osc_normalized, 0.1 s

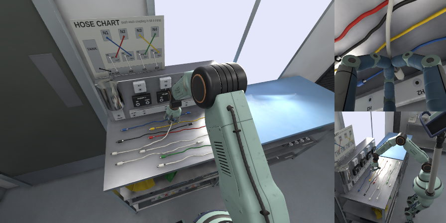R 591 8 50, 19 0 -98, 86 48 17, 1, tips 0 -7 133, 9 6 134, -7 2 133. Base. Head -15 45. Camera 50 189 696, 68 -18 -71, -26 -97 0

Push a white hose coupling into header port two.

[0.041, 0.002, -0.020, 0.000, 0.000, 0.000, 1.00, 0.000, 0.000, 0.000, 0.000, 0.000, 0.000, 0.000, 0.000, 0.000, 0.000, 0.000, 0.000, 0.000, 0.000]
